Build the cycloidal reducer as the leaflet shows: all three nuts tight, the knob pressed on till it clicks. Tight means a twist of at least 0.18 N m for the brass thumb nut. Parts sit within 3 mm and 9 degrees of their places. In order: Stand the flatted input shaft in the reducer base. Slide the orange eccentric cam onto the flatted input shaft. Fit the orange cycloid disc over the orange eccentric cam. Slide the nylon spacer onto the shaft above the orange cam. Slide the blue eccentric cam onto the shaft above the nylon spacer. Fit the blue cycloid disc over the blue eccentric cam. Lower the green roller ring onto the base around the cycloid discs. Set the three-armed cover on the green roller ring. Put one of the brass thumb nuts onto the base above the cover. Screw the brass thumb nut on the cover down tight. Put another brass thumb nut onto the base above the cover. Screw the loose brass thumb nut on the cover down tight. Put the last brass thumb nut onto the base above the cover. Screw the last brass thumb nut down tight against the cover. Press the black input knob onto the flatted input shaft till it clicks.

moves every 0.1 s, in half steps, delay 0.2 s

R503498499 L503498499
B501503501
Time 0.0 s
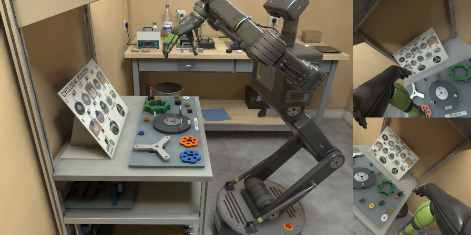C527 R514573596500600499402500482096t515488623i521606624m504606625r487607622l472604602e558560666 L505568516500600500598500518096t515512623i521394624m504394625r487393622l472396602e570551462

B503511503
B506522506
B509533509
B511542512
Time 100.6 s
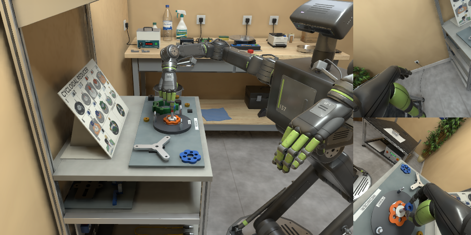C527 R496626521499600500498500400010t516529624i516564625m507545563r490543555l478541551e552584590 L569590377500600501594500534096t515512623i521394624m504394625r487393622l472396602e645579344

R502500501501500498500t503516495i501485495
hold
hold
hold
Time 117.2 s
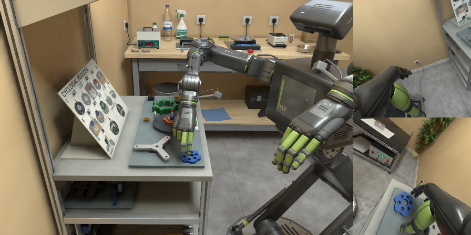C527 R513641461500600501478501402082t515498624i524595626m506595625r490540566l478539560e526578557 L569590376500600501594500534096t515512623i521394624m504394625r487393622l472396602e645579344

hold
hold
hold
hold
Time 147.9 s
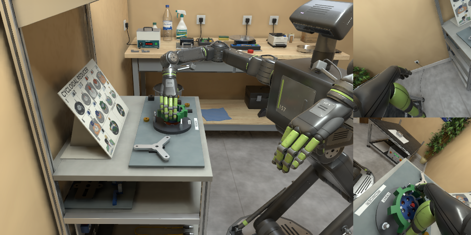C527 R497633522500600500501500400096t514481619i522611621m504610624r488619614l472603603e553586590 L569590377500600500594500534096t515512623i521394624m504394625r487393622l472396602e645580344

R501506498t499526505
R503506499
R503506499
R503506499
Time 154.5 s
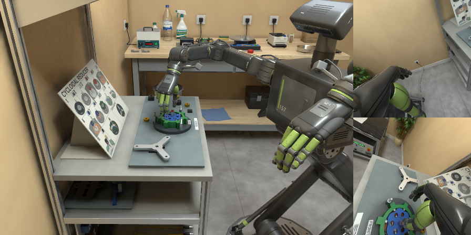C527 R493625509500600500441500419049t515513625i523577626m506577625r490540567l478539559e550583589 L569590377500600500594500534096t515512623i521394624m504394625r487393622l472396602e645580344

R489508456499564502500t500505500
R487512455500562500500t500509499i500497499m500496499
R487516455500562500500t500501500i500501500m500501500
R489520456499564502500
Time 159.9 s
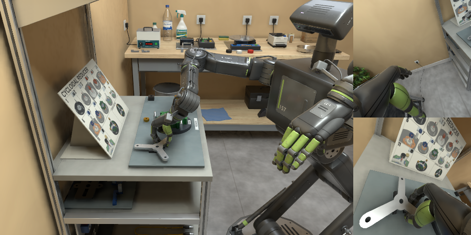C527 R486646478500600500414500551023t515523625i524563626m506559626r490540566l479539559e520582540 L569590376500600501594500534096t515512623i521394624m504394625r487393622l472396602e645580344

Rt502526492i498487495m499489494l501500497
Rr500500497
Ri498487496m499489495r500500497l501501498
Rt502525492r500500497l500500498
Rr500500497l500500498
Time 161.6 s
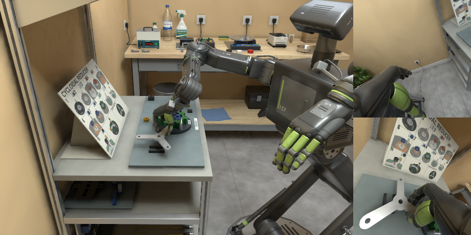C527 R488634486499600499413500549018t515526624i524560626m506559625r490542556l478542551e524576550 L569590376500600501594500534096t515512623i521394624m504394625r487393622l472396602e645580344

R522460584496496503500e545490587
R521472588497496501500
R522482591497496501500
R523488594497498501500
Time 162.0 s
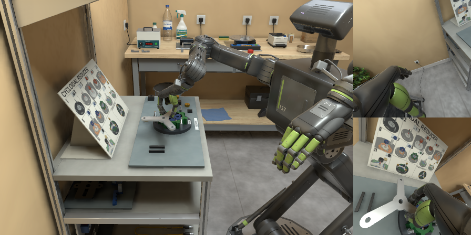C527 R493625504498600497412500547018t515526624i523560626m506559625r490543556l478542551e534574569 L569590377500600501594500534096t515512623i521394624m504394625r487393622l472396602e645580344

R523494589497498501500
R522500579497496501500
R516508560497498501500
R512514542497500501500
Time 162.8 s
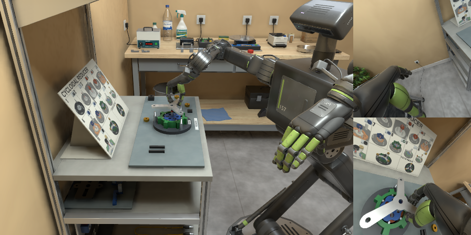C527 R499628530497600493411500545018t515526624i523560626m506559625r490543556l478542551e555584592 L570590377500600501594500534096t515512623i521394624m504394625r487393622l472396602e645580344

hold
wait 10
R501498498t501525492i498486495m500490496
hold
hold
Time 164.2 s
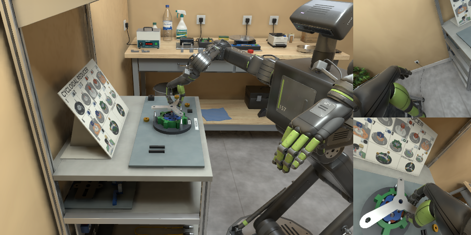C527 R499628530497600493411500545018t515526624i523560626m506559625r490543556l478542551e554584592 L569590377500600500594500534096t515512623i521394624m504394625r487393622l472396602e645580344

hold
R503498499
R505502496499498502500
R505506494
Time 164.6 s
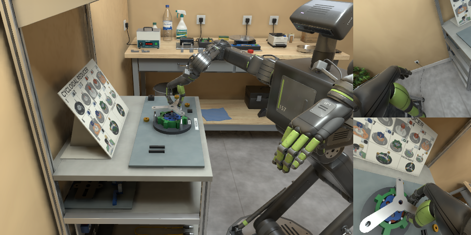C527 R499628529497600493411500545018t513526624i523559626m506559625r490543556l478542551e554584592 L569590377500600500594500534096t515512623i521394624m504394625r487393622l472396602e645580344

R506506497499500502500
R504506497
R503508499
R500508500t504525492m499489495
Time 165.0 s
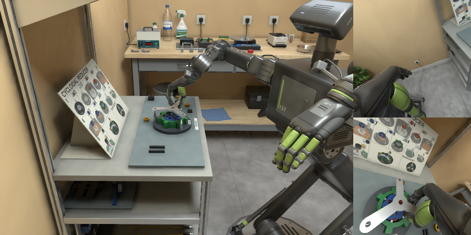C527 R500630528495600493410499544018t513526624i523559626m506559625r490543556l478542551e554585592 L569590377500600500594500534096t515512623i521394624m504394625r487393622l472396602e645580344

R500508500
R502510501
R502498501
hold
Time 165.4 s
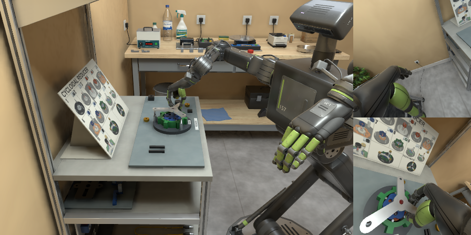C527 R500631528495600492410499544018t513526624i523559626m506559625r490543556l478542551e555585592 L570590377500600500594500534096t515512623i521394624m504394625r487393622l472396602e645580344

hold
hold
hold
hold
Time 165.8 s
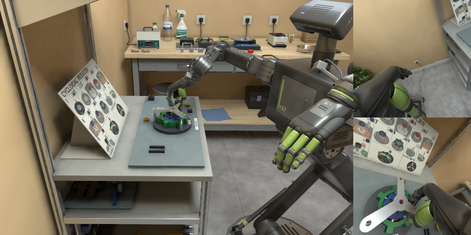C527 R500631528495600492410499544018t514526624i523559626m506559625r490543556l478542551e555585592 L569590377500600500594500534096t515512623i521394624m504394625r487393622l472396602e645580344

hold
R500498500
hold
hold
hold
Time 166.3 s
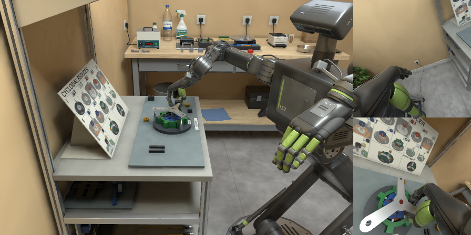C527 R500631528495600492410499544018t514526624i523559626m506559625r490543556l478542551e555585592 L570590377500600501594500534096t515512623i521394624m504394625r487393622l472396602e645580344

Rt505525492
hold
R501500498
hold
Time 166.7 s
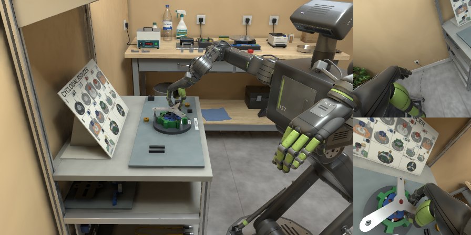C527 R500631528495600492410499544018t515526624i523559626m506559625r490543556l478542551e554585592 L570590377500600500594500534096t515512623i521394624m504394625r487393622l472396602e645580344

R503498499
hold
R502500501
R501500503
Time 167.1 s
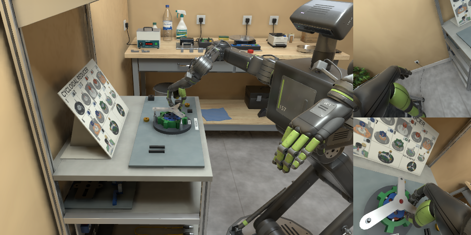C527 R500631528495600492410499544018t515526624i523559626m506559625r490543556l478542551e554585592 L570590377500600500594500534096t515512623i521394624m504394625r487393622l472396602e645580344

hold
R499498502
hold
R498500499
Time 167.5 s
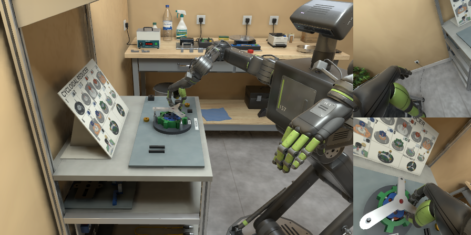C527 R500631528495600492410499544018t515526624i523559626m506559625r490543556l478542551e555585592 L570590377500600500594500534096t515512623i521394624m504394625r487393622l472396602e645580344

R498500499
R499498497
hold
R501500498
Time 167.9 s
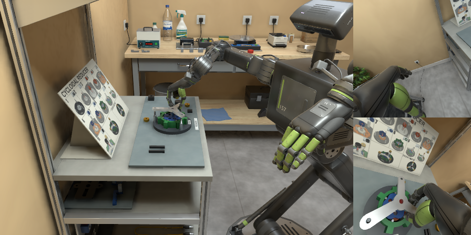C527 R500631528495600492410499544018t515526624i523559626m506559625r490543556l478542551e554585592 L570590377500600500594500534096t515512623i521394624m504394625r487393622l472396602e645580344

R503500499
R504498500
R504498502
R501500503
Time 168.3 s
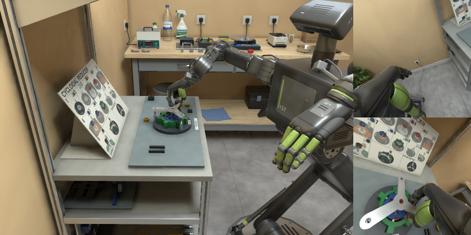C527 R500631528495600492410499544018t515526624i523559626m506559625r490543556l478542551e554585592 L570590377500600500594500534096t515512623i521394624m504394625r487393622l472396602e645580344

hold
hold
R498498499
hold
R500500500
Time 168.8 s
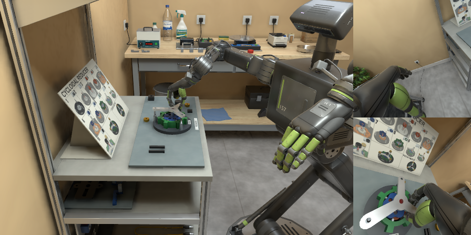C527 R500631528495600492410499544018t515526624i523559626m506559625r490543556l478542551e554585592 L570590377500600501594500534096t515512623i521394624m504394625r487393622l472396602e645580344

hold
Rt502525492
R502504501
R500510500
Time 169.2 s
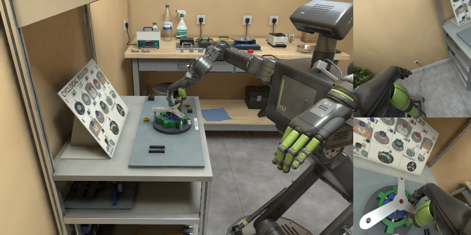C527 R500631528495600492410499544018t515526624i523559626m506559625r490543556l478542551e554585592 L570590377500600501594500534096t515512623i521394624m504394625r487393622l472396602e645580344

R500498500500500500500
hold
hold
hold
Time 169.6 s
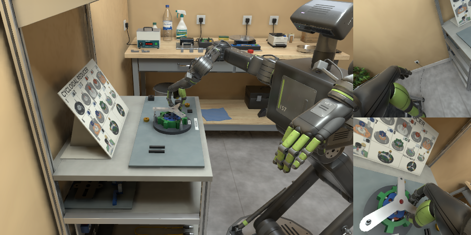C527 R500631528495600492410499544018t514526624i523559626m506559625r490543556l478542551e554585592 L570590377500600500594500534096t515512623i521394624m504394625r487393622l472396602e645580344

hold
hold
hold
hold
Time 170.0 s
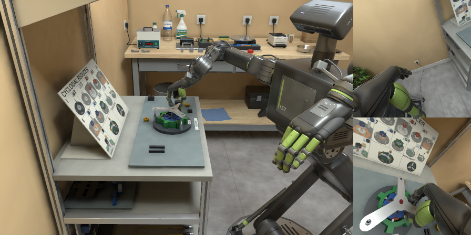C527 R500631528495600492410499544018t514526624i523559626m506559625r490543556l478542551e554585592 L570590377500600500594500534096t515512623i521394624m504394625r487393622l472396602e645580344

hold
R498500499
R499498497
R503498499
R504500500
hold
R504498502
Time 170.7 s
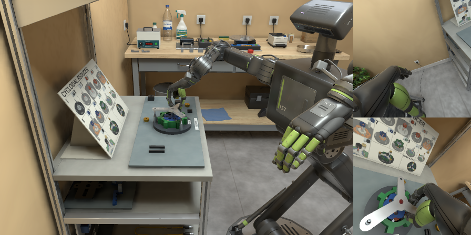C527 R500631528495600492410499544018t514526624i523559626m506559625r490543556l478542551e554585592 L569590377500600500594500534096t515512623i521394624m504394625r487393622l472396602e645580344

R503498504
R500500504
R496500503t504525492
hold
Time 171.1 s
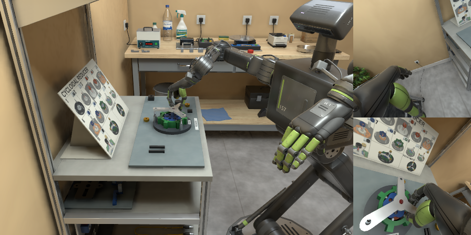C527 R500631528495600492410499544018t514526624i523559626m506559625r490543556l478542551e555585592 L570590377500600501594500534096t515512623i521394624m504394625r487393622l472396602e645580344

R496498498
R497498496
R500500496
R502500496
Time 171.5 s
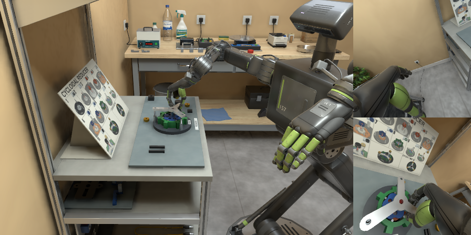C527 R499631528495600492410499544018t514526624i523559626m506559625r490543556l478542551e554585592 L570590377500600500594500534096t515512623i521394624m504394625r487393622l472396602e645580344

R504498497
R505498498
R504500500
R504500505
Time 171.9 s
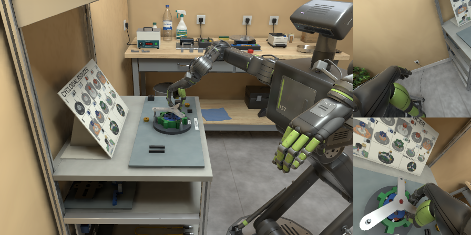C527 R500631528495600492410499544018t515526624i523559626m506559625r490543556l478542551e554585591 L570590377500600500594500534096t515512623i521394624m504394625r487393622l472396602e645580344

R502500505
R499498506
R495500504
R495500502
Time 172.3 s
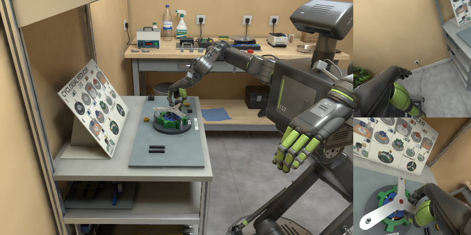C527 R500631528495600492410499544018t515526624i523559626m506559625r490543556l478542551e555586592 L570590377500600501594500534096t515512623i521394624m504394625r487393622l472396602e645580344

R496498498
R496498495
R500500496
R505498498
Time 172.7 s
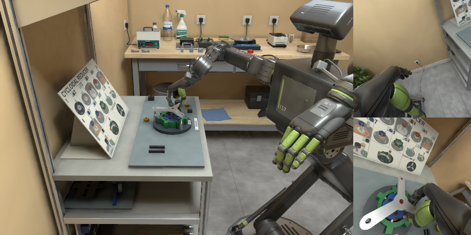C527 R499631528495600492410499544018t515526624i523559626m506559625r490543556l478542551e554585592 L570590377500600500594500534096t515512623i521394624m504394625r487393622l472396602e645580344

hold
hold
hold
hold
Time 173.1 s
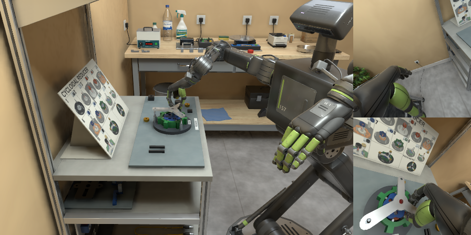C527 R500631528495600492410499544018t515526624i523559626m506559625r490543556l478542551e554585592 L570590377500600500594500534096t515512623i521394624m504394625r487393622l472396602e645580344

R500502500
R500506500
R502510501
R500498500
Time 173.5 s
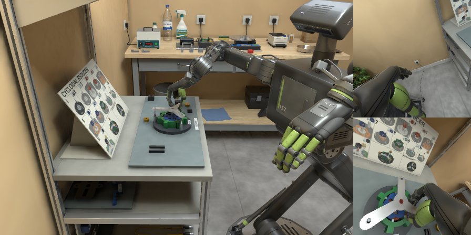C527 R500631528495600492410499544018t515526624i523559626m506559625r490543556l478542551e554586592 L570590377500600501594500534096t515512623i521394624m504394625r487393622l472396602e645580344

hold
hold
hold
hold
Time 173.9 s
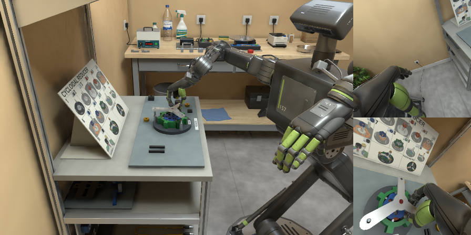C527 R499631528495600492410499544018t515526624i523559626m506559625r490543556l478542551e554585592 L569590377500600500594500534096t515512623i521394624m504394625r487393622l472396602e645580344

hold
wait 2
R502492501
R502484501
R502480501
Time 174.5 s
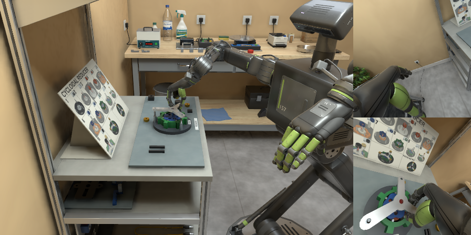C527 R500631528495600492410499544018t515526624i523559626m506559625r490543556l478542551e554585592 L570590377500600501594500534096t515512623i521394624m504394625r487393622l472396602e645580344

R500480500
R500486500
hold
hold
